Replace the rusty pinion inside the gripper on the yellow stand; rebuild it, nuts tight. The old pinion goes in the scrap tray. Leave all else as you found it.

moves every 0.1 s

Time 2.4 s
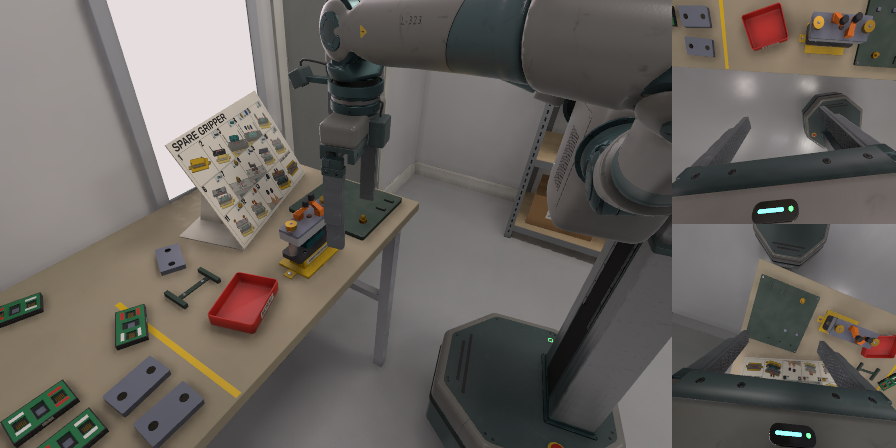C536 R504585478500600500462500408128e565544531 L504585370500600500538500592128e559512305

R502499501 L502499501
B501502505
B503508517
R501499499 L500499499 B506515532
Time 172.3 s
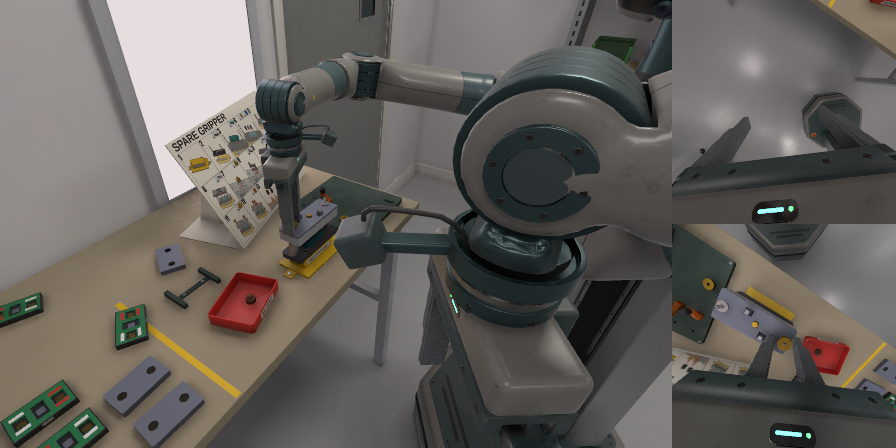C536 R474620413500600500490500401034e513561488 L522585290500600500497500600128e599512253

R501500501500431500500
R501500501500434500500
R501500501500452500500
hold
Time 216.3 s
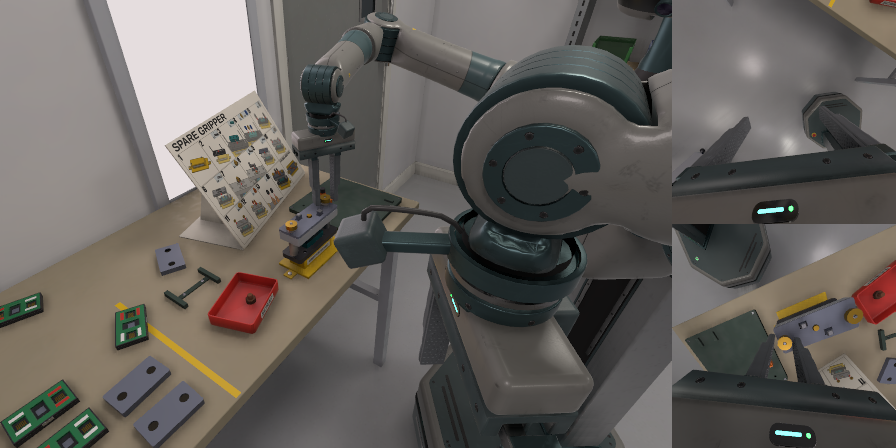C536 R491620439500600500414500449034e528544515 L522585290500600500497500600128e599512253

R501499501500431500500
R501500501500431500500
R501500501500431500500e497510500
R501500501500431500500
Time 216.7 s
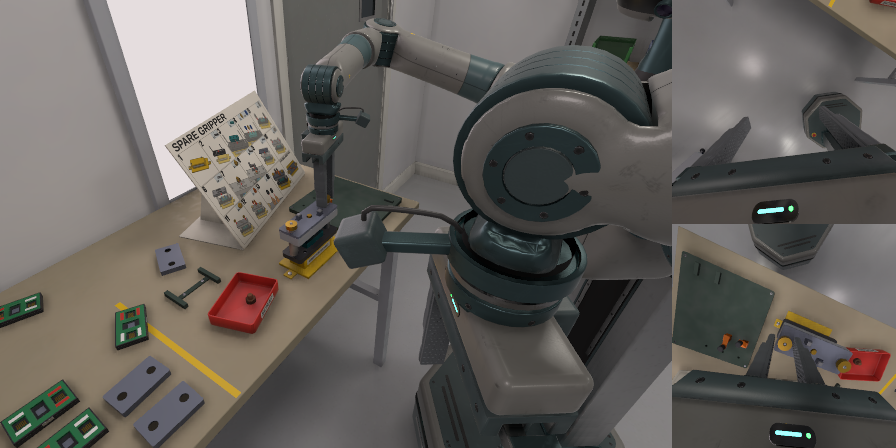C536 R491620439500600500476500403034e528547515 L522585290500600500497500600128e599512253

R501499501500431500500
R501499501500431500500e497508498
R501499500500435500500
R501499500500453500500
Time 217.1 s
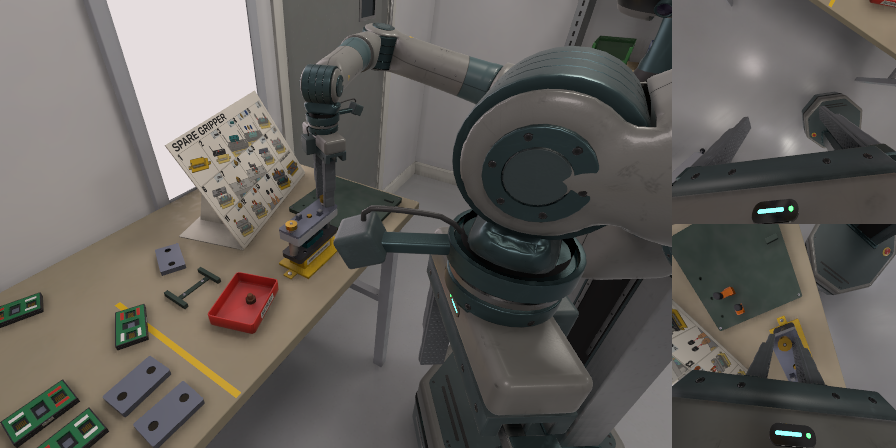C536 R491620439500600500550500413034e527550516 L522585290500600500497500600128e599512253

R501500500500474500500
hold
R501499501
hold
hold
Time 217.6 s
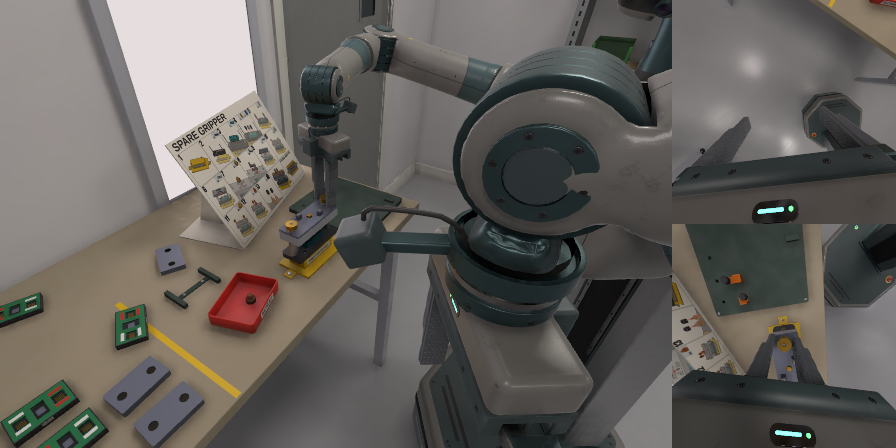C536 R491620439500600500562500421034e527551516 L522585290500600500497500600128e599512253

R501498501500499500496
R501498500500499500466
hold
hold
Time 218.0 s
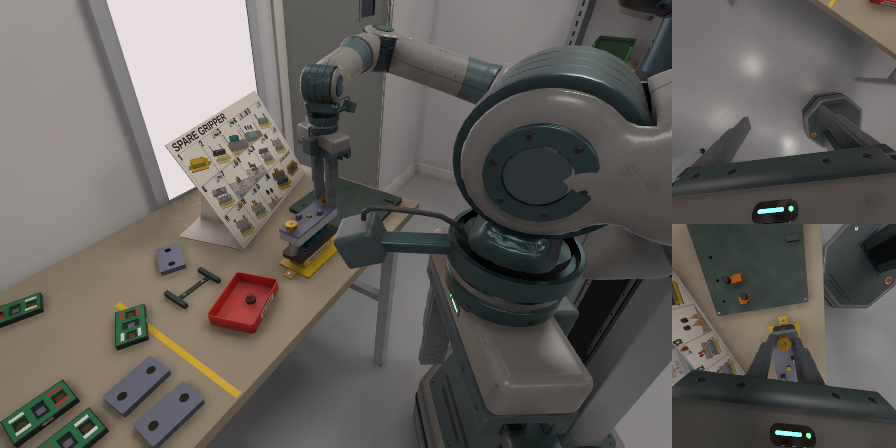C536 R491620438500600500562500422034e527551516 L522585290500600500497500600128e599512253

hold
hold
hold
R501499501500503500500
R501499501500522500500
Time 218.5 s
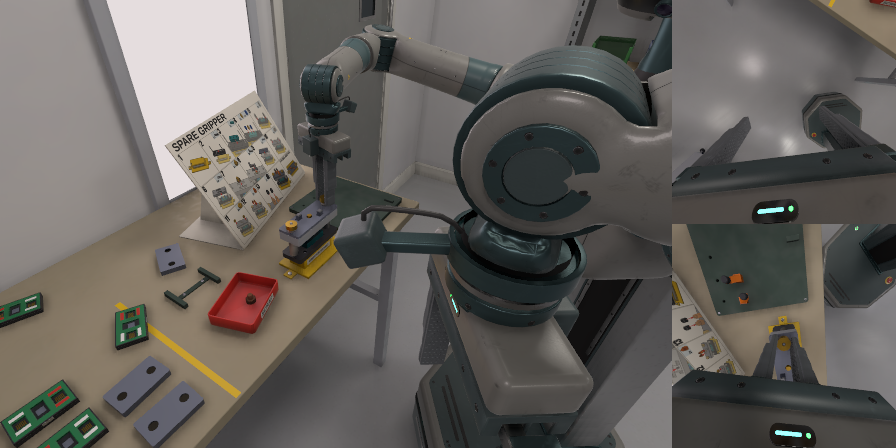C536 R491620438500600500562500421023e527551516 L522585290500600500497500600128e599512253

R501499501500544500500
R501499501500562500500e501493499
R501499501500569500500
R501499502500571501500e502488498
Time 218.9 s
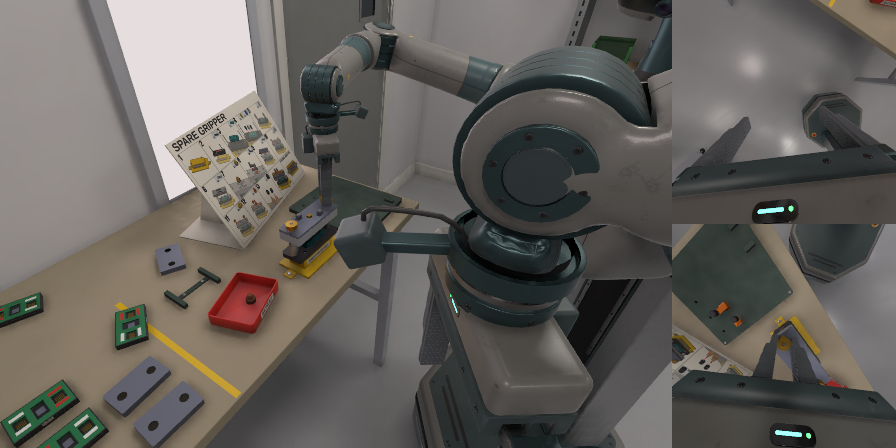C536 R491620438500600500509500400023e527549515 L522585290500600500497500600128e599512253

R500499502500571501500
R500499502500571500500
R500499502500572500500e501490497
R501499502500572500500
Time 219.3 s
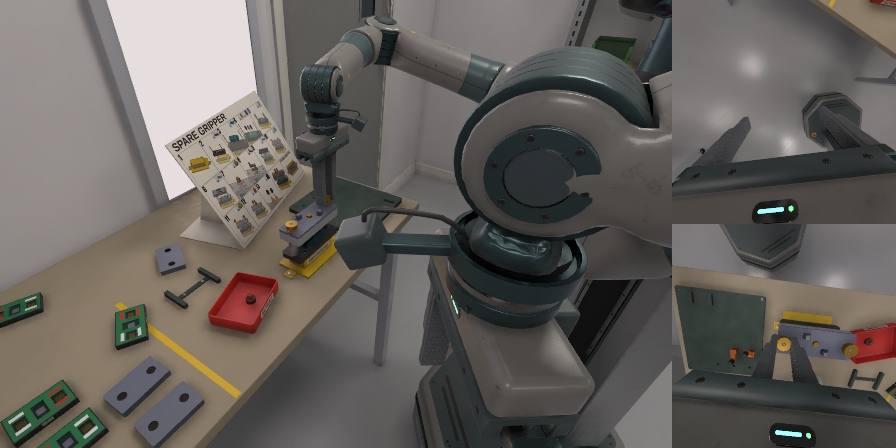C536 R491620438500600500442500419023e528546515 L523585290500600500497500600128e599512253

R501499502500572501500
R501499502500572500500e502488497
R501499503500572500500
R501499503500572500500
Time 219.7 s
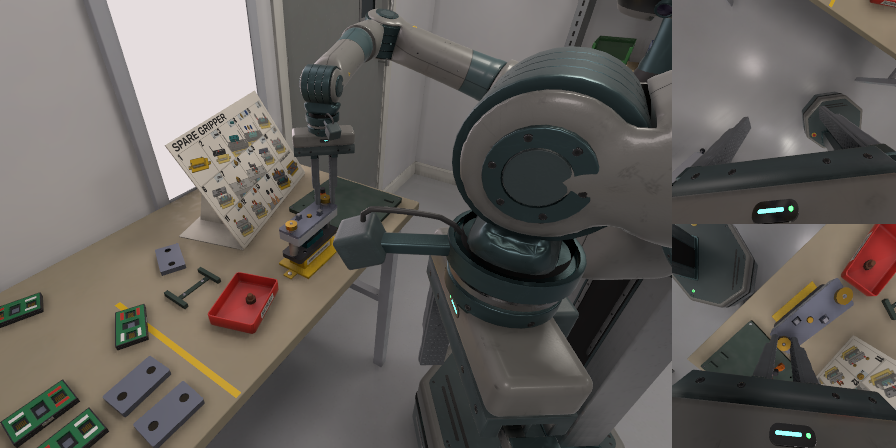C536 R491620438500600499401500488023e529542514 L522585290500600500497500600128e599512253

R501499503501571500500
R502499503501571500500e502487495
R502499503501571500500
R502499502501572500500
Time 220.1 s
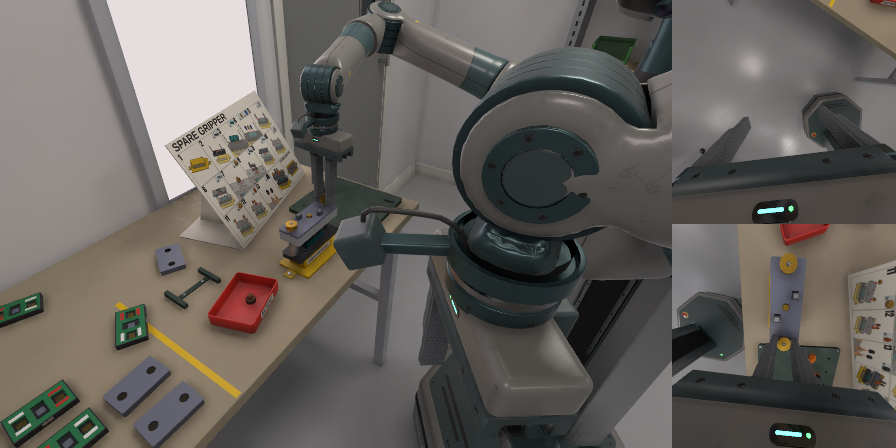C536 R491620438500600500430500571023e530538513 L522585290500600500497500600128e599512253

R502499502500572500500e502486494
R502499502500572500500
R502499502500572500500
R502499502500571500500e502484492
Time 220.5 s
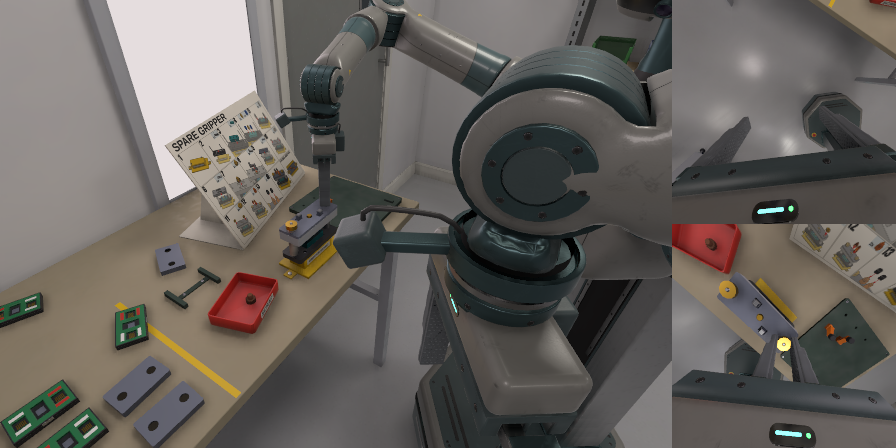C536 R491620438500600500494500600023e531533512 L522585290500600500497500600128e599512253

R502499502500571500500
R502499502500571500500
R502499502500572500500
R502499502500572500500e503483490
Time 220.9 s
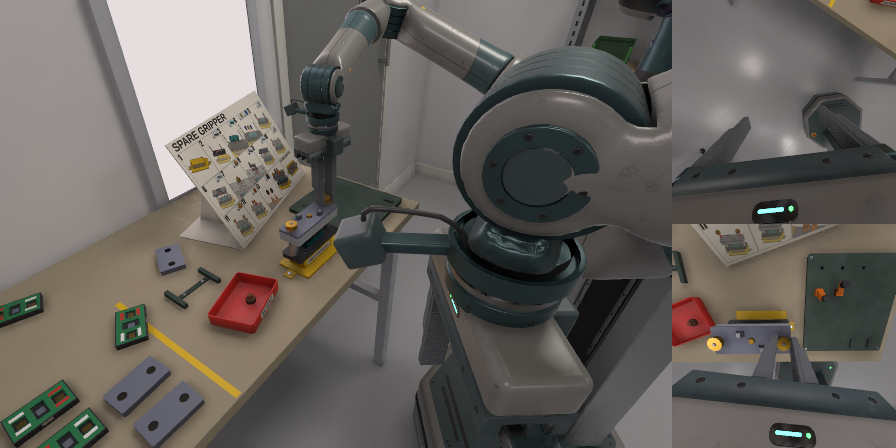C536 R491620438500600500576500565023e532528510 L522585290500600500497500600128e599512253

R502499501500570500500
R502499501500559500500
R502499501500545500500
R502499501500529500500
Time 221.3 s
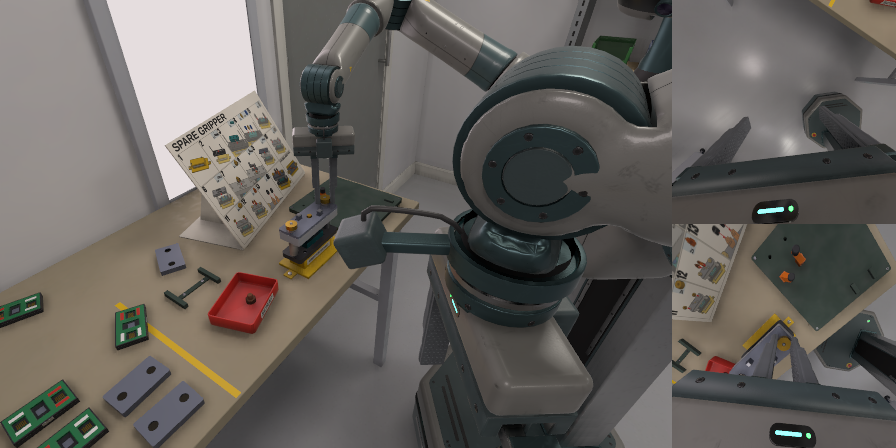C536 R491620438500600500600500501023e533523507 L522585290500600500497500600128e599512253

R501499501500518500515
R501499501500509500511
hold
R501499501
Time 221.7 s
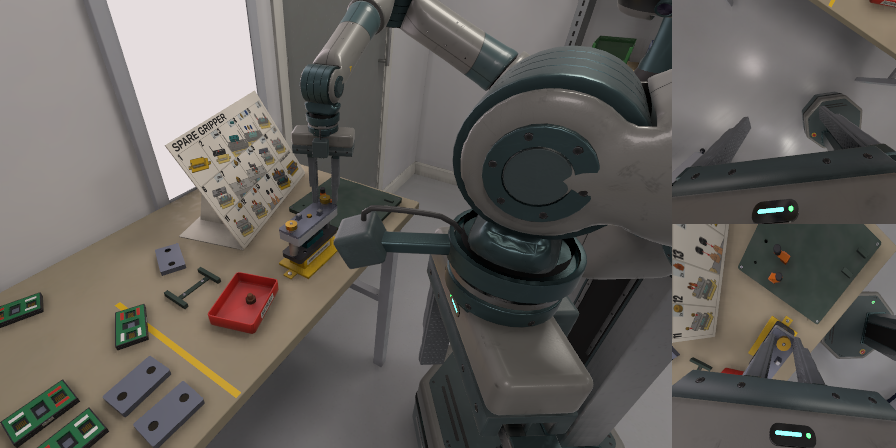C536 R491620438500600500599500485034e533522506 L522585290500600500497500600128e599512253

R501499501500497500500
R501499501500478500500e498506502
R501499501500457500500
R501499501500441500500
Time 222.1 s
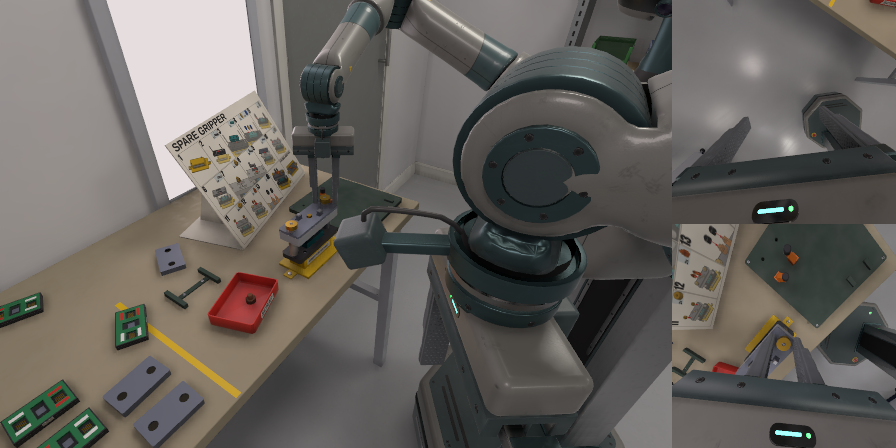C536 R491620438500600500600500504034e533523507 L522585290500600500497500600128e599512253

R501499501500434500500e495517508
R501500501500432500500
R501500501500431500500
R501500501500431500500
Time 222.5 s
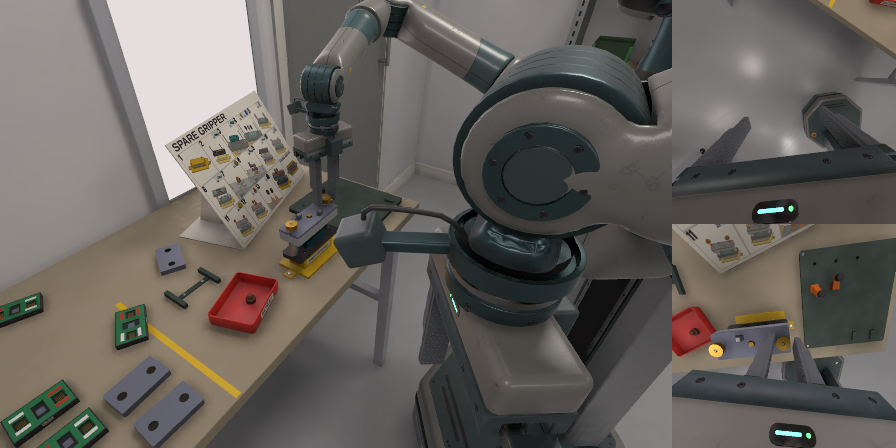C536 R491620439500600500576500565034e531528510 L522585290500600500497500600128e599512253

R501499501500431500500e496516506
R501499501500431500500
R501499500500431500500
R501500501500431499500e496515504
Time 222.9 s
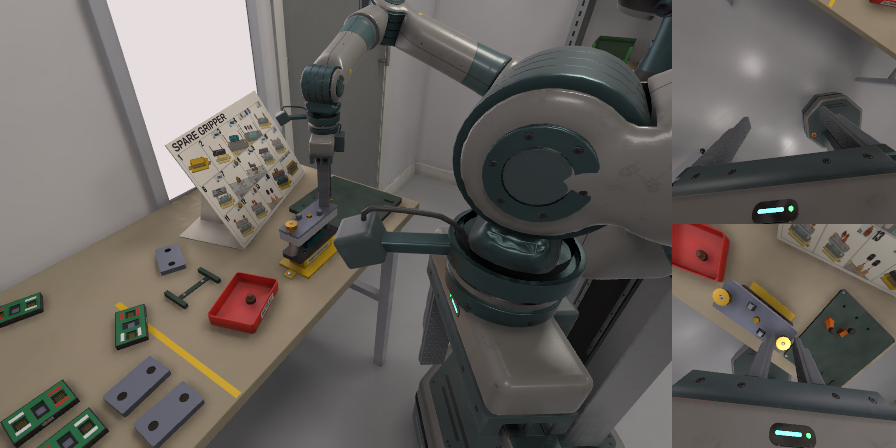C536 R491620439500600500497499600034e530534512 L522585290500600500497500600128e599512253

R501499501500431499500
R501499501500431500500
R501499501499431500500e497513503
R501500501499431500500
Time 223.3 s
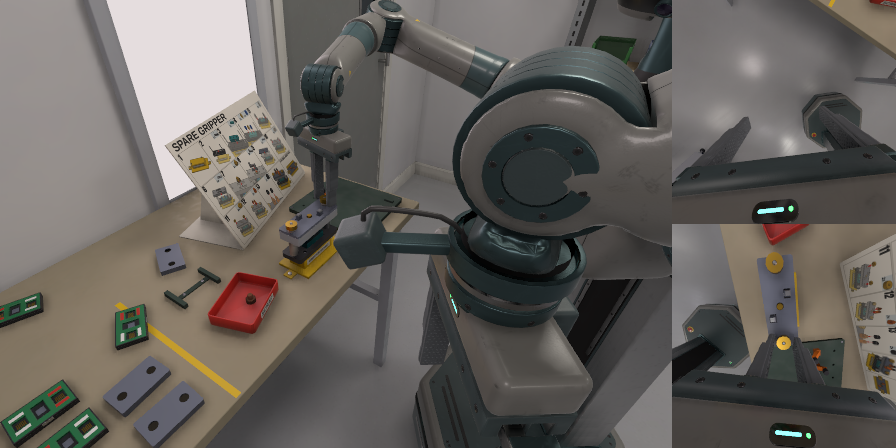C536 R491620438500600500434500575034e529538513 L522585290500600500497500600128e599512253

R501500501500431500500
R501499500500431500500
R501499500500431500500e497511501
R501499501500431500500
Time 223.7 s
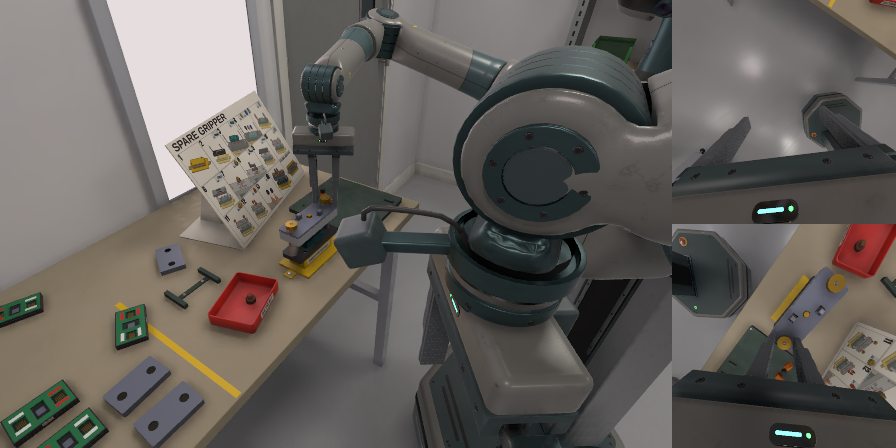C536 R491620438500600500400500496034e529542515 L522585290500600500497500600128e599512253

R501499501500431500500
R501500501500431500500e497511501
R501499501500431500500
R501500501500431500500
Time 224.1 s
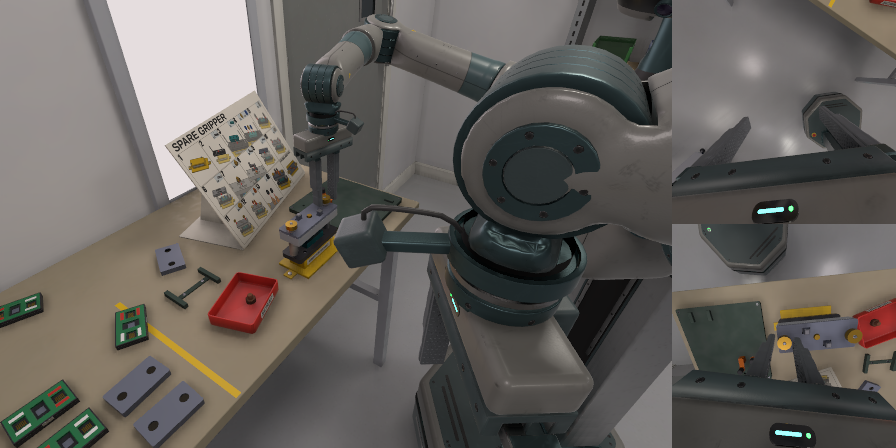C536 R491620439500600500432500426034e528546515 L522585290500600500497500600128e599512253

R501500501500431500500e497510499
R501500501500431500500
R501499501500431500500
R501499501500431500500e497509499
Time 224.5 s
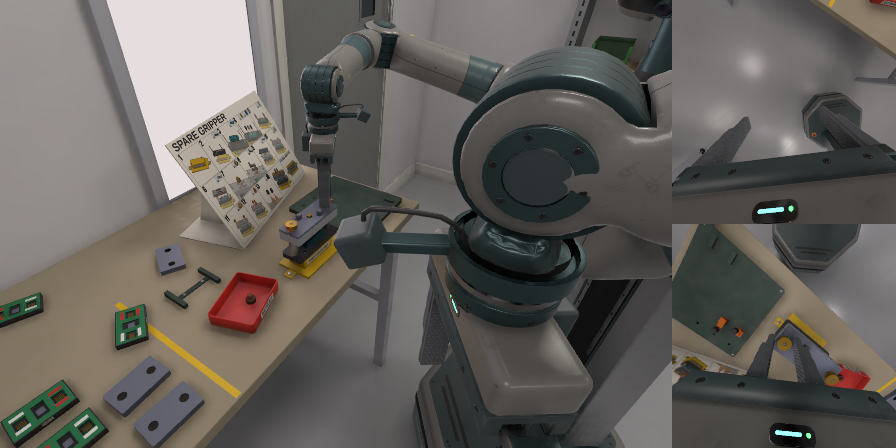C536 R491620439500600500505500400034e528549516 L522585290500600500497500600128e599512253

R501499500500434500500
R501499500500453500500
R501500500500474500500
R501499501
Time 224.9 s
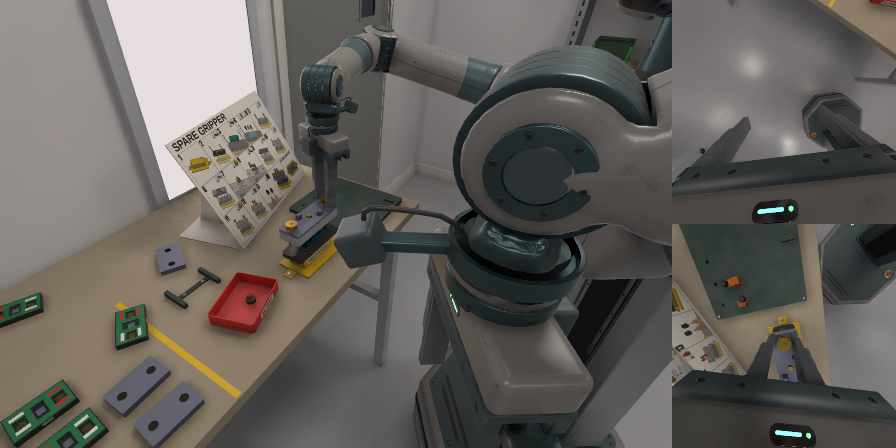C536 R491620439501600500560500420034e527551516 L522585290500600500497500600128e599512253

hold
hold
hold
R501499501500500500466
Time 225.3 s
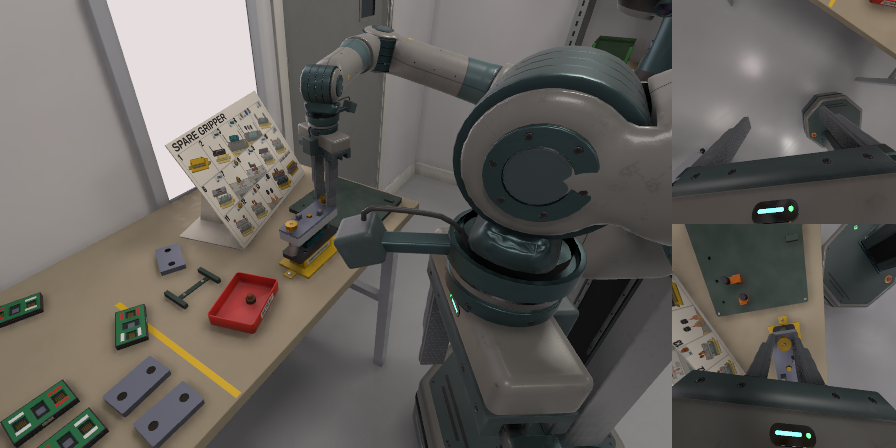C536 R491620439500600500562500421034e527551516 L522585290500600500497500600128e599512253

hold
hold
hold
R501499501500512500500
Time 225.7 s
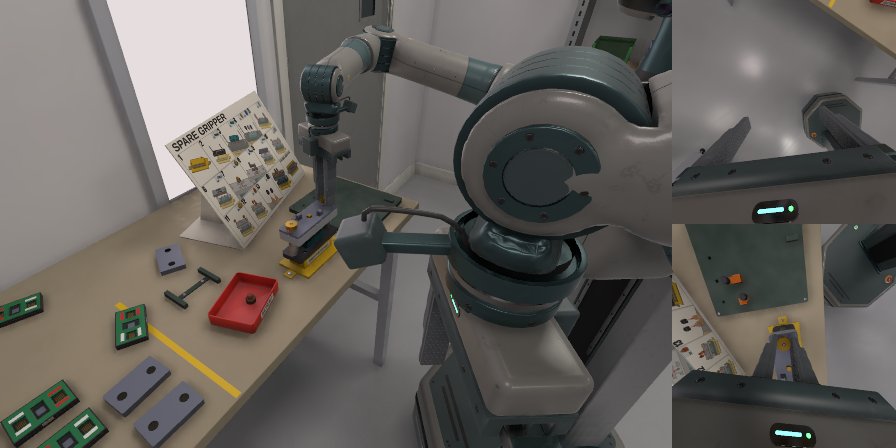C536 R491620439500600500561500421023e527551516 L522585290500600500497500600128e599512253

R501499501500534500500
R501499501500554500500e501491498
R500499501500566500500
R500499501500570500500
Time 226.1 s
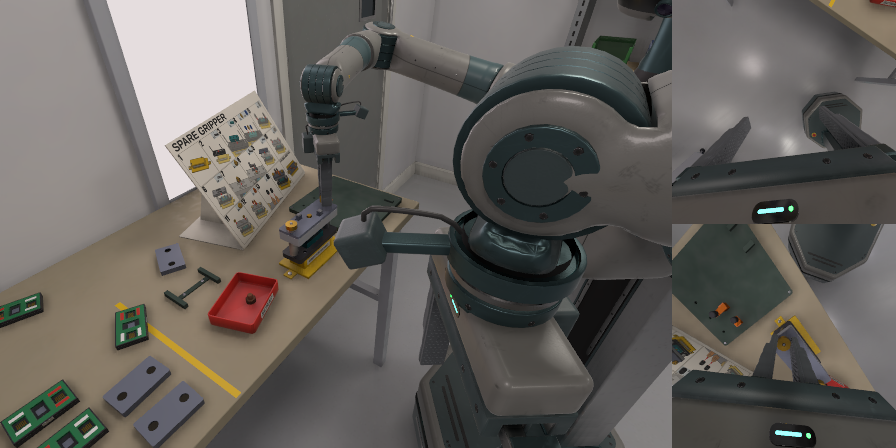C536 R492620438500600500508500400023e527549516 L523585290500600500497500600128e599512253

R500499501500571500500
R500499502500572500500e501490497
R500499502500572500500
R501499502501572500500
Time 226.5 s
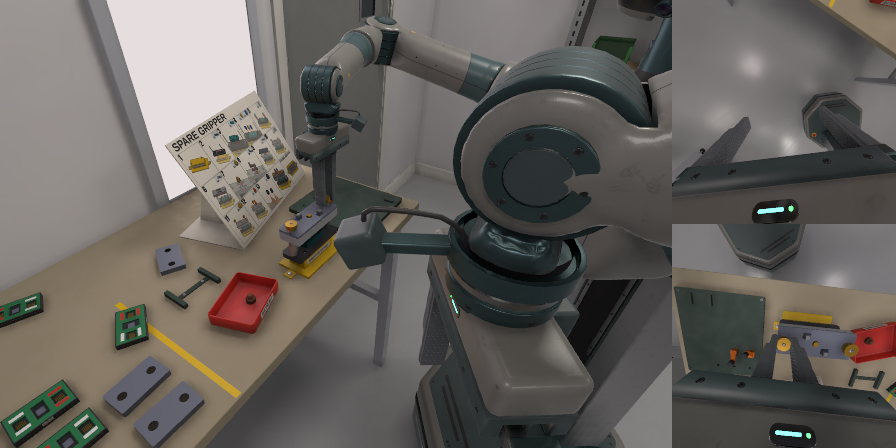C536 R491620438500600499433500426023e528546515 L522585290500600500497500600128e599512253

R501499502501572500500e501490497
R501499503501572500500
R501499503500572500500e502488497
R501499503500572500500
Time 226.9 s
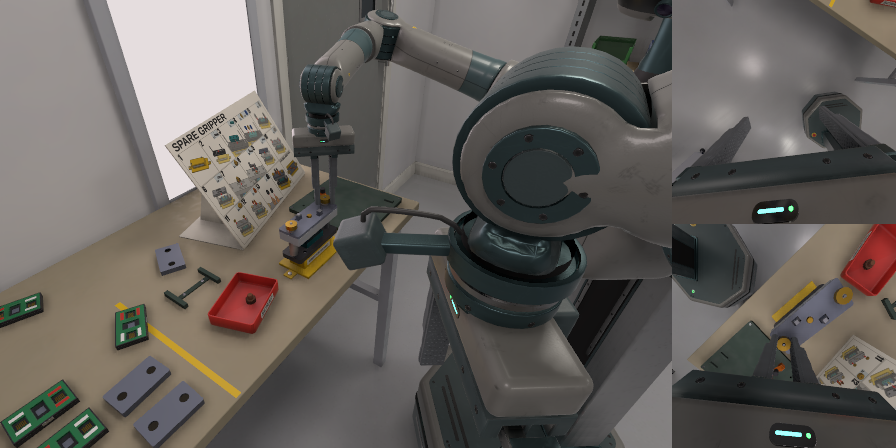C536 R491620438500600500400500498023e529543514 L522585290500600500497500600128e599512253

R502499503500572500500
R502499503500572500500e502487495
R502499503500572500500
R502499503500572500500
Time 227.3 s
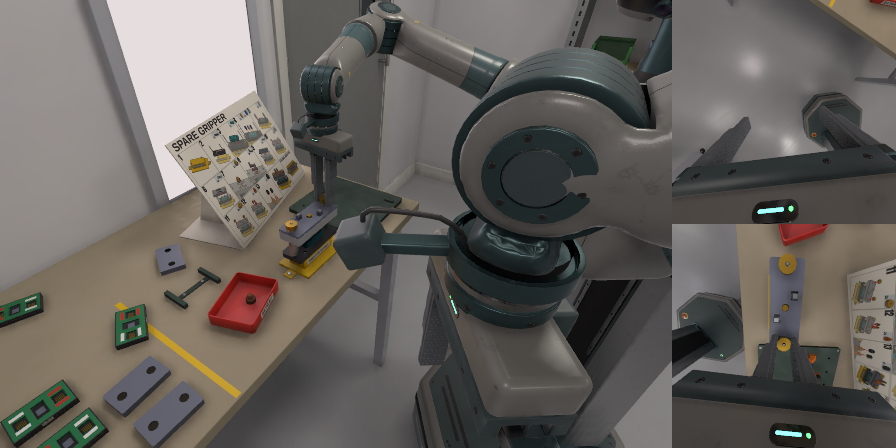C536 R491620438500600500430500572023e529539513 L522585290500600500497500600128e599512253

R503499503500571500500
R503499503500571500500e502486494
R503499502500572500500
R503499502500572499500
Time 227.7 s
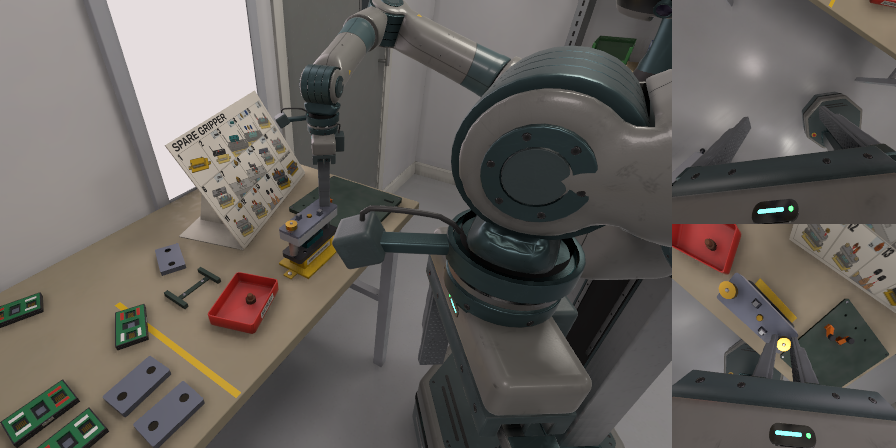C536 R491620438500600500505500600023e530534512 L522585290500600500497500600128e599512253

R503499502500572499500e502485492
R503499502500572500500
R503499502500572500500
R503499501500572500500
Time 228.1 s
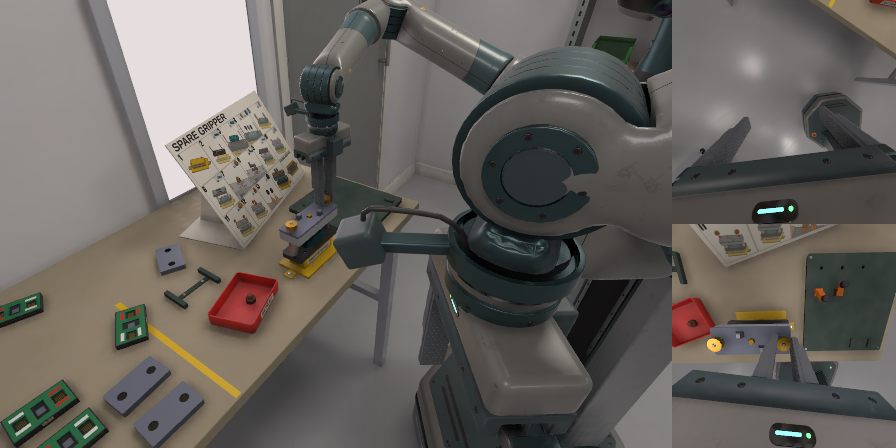C536 R491620439500600500576500565023e531529510 L522585290500600500497500600128e599512253

R502499501500571500500e503483490
R502499501500564500500
R502499501500552500500
R502499501500537500500
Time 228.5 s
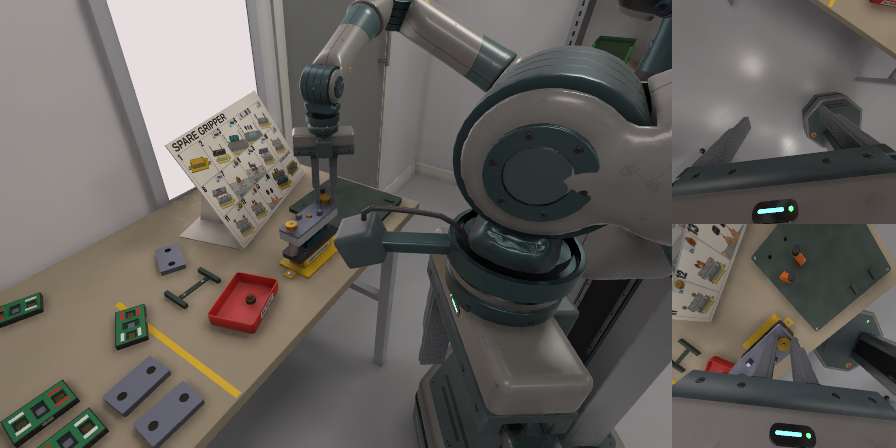C536 R491620439500600500600500501023e533524507 L522585290500600500497500600128e599512253

R501499501500524500500
R501499501500514500514
R501499501500507500511
hold
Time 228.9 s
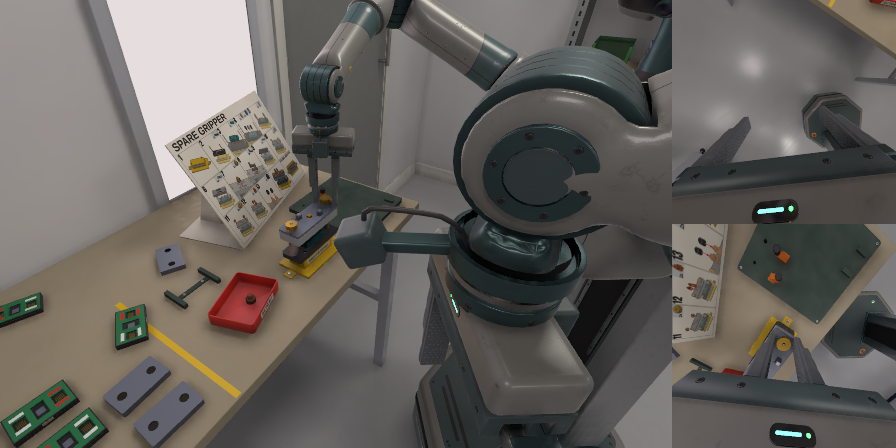C536 R491620439500600500599500485034e533522506 L522585290500600500497500600128e599512253

hold
R501499501500488500500
R501499501500467500500
R501500501500447500500e496513506
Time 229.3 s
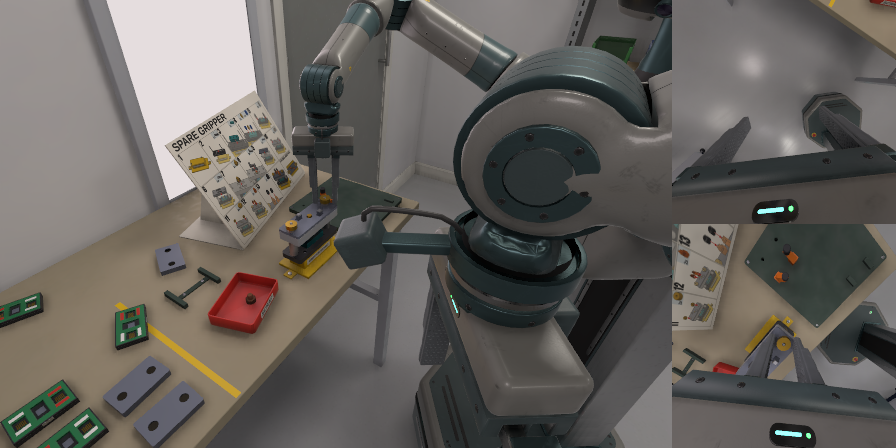C536 R491620438500600500600500504034e533523507 L522585290500600500497500600128e599512253

R501500501500436500500
R501500501500432500500
R501499501500431500500
R501499500499431500500
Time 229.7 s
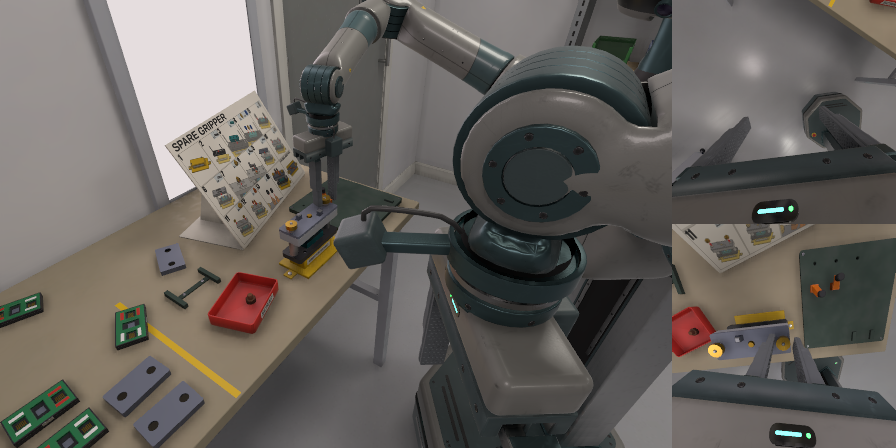C536 R491620439500600501569500572034e531528510 L522585290500600500497500600128e599512253

R501499501499431500500e496516506
R501500501500431500500
R501499501500431500500
R501500500500431500500
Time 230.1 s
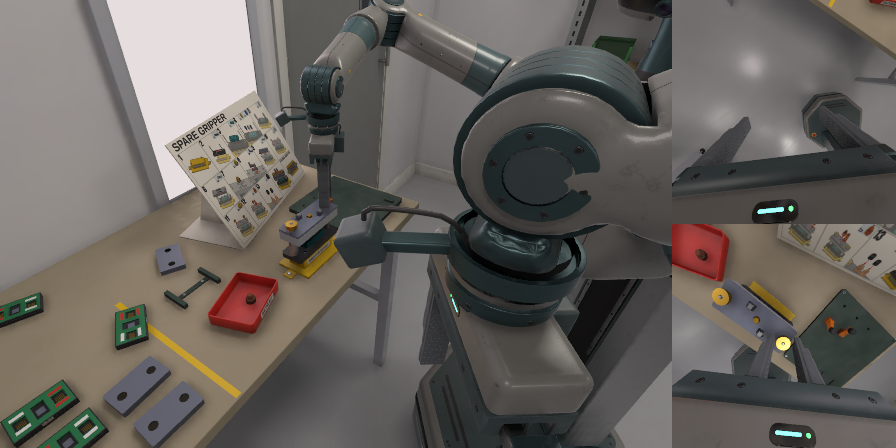C536 R491620439500600500497500600034e530534512 L522585290500600500497500600128e599512253

R501499501500431500500e496514503
R501500501500431500500
R501499501500431500500
R501499500500431500500e497513503
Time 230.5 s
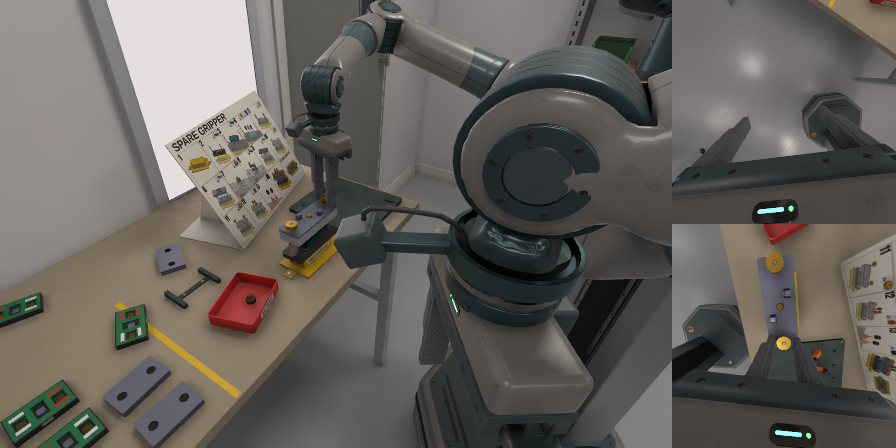C536 R491620439500600500427500568034e529538513 L522585290500600500497500600128e599512253

R501499501500431500500
R501499501500431500500
R501500501500431499500e497512502
R501500501500431499500
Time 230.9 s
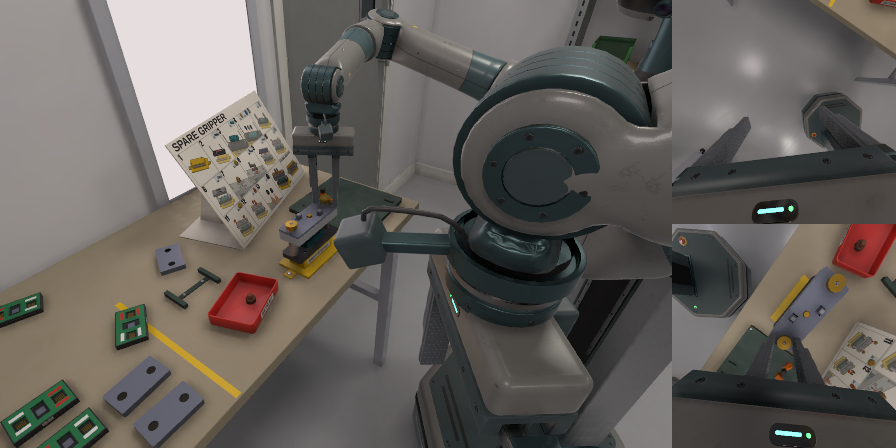C536 R491620439500600500400500496034e529542514 L522585290500600500497500600128e599512253

R501499501500431500500
R501499501500431500500e498510502
R501499501500431500500
R501500501500431500500
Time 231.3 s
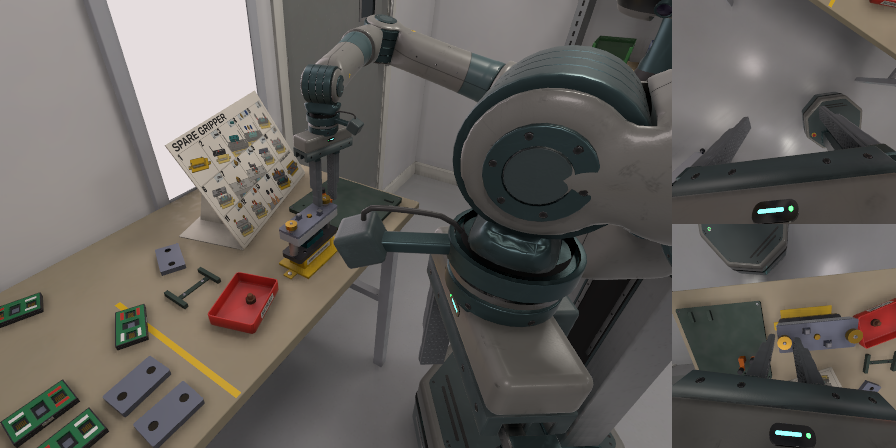C536 R491620439500600500432500426034e528545515 L522585290500600500497500600128e599512253

R501500500500431500500e497510500
R501499500500431500500
R501499500500431500500
R501499501500431500500e498509500
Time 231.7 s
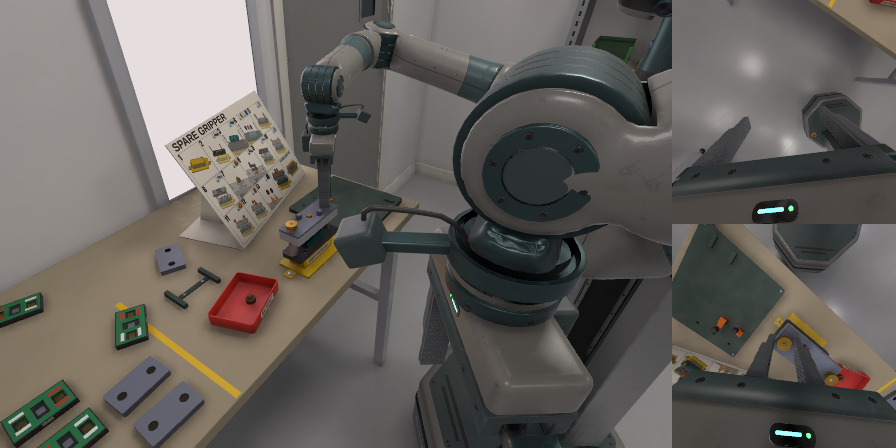C536 R491620438500600500505500400034e527549516 L522585290500600500497500600128e599512253

R501499501500431500500
R501499501500443500500
R501500501500464500500
hold
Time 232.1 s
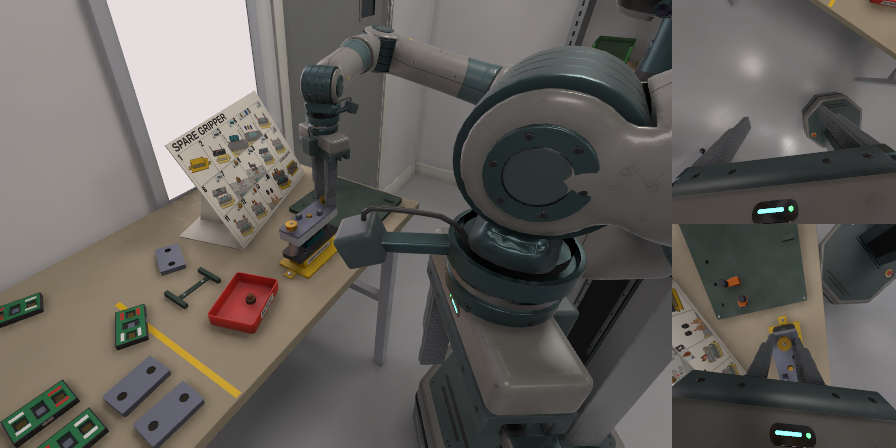C536 R491620439500600500560500420034e527551516 L522585290500600500497500600128e599512253

hold
hold
hold
R501499500500500500466
hold
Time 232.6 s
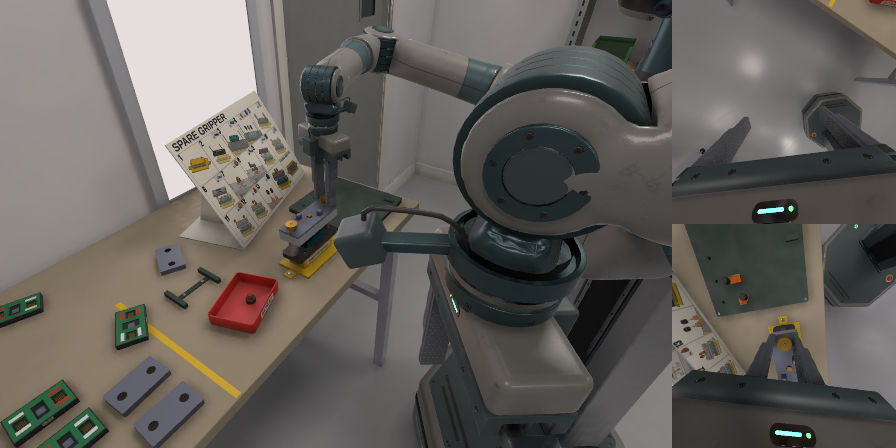C536 R491620439500600500561500421032e527552516 L522585290500600500497500600128e599512253

hold
R501499501
R501499501500504500500
R501499501500522500500
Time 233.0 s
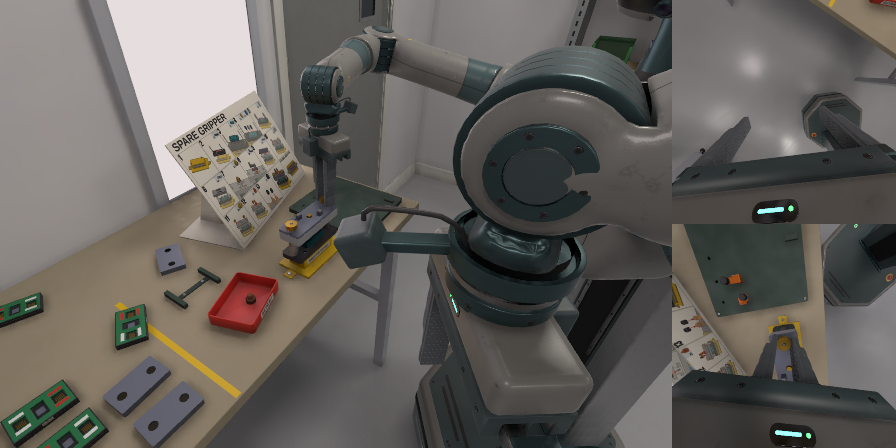C536 R491620438500600500559500420023e527552516 L522585290500600500497500600128e599512253

R501499501500544500500e500492497
R501499501500561500500
R501499501500569500500
R501499501500571500500
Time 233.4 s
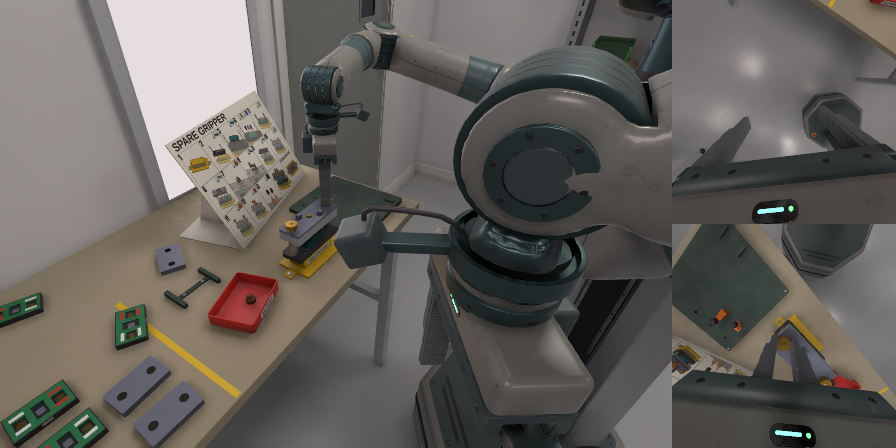C536 R491620438500600500497500400023e527549515 L522585290500600500497500600128e599512253

R501499502500571500500e501491498
R501499502500571500500
R501499502500571500500
R501499502500572500500e501491497
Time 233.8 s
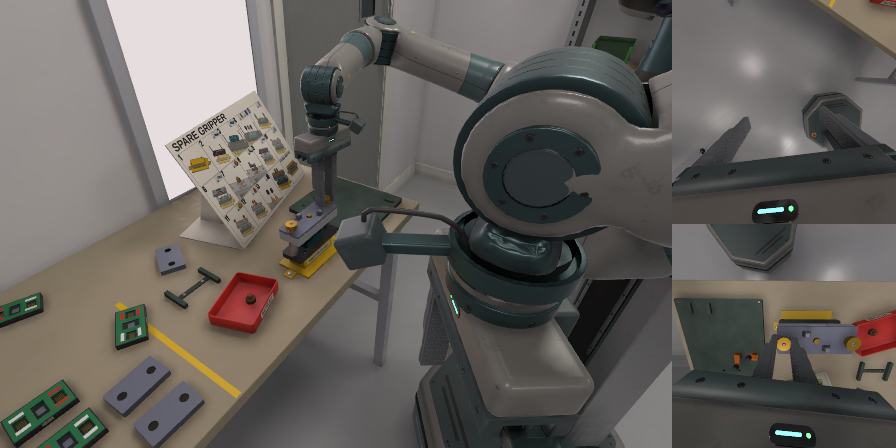C536 R491620438500600500426500433023e528546515 L522585290500600500497500600128e599512253

R501499502500572500500
R501499502500572500500e502488497
R501499502500571500500
R501499502500571500500
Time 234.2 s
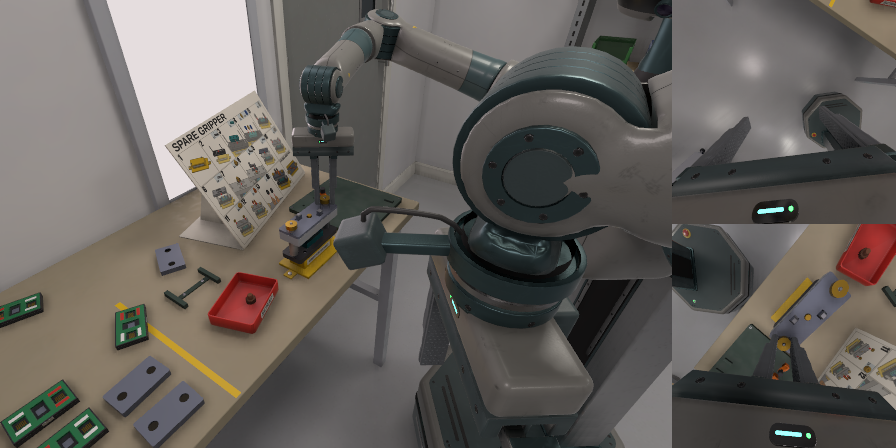C536 R491620438500600500400500509023e529543514 L522585290500600500497500600128e599512253

R502499502500571500500e502488496
R502499502500571500500
R502499502500572500500
R502499502500572500500e502487495
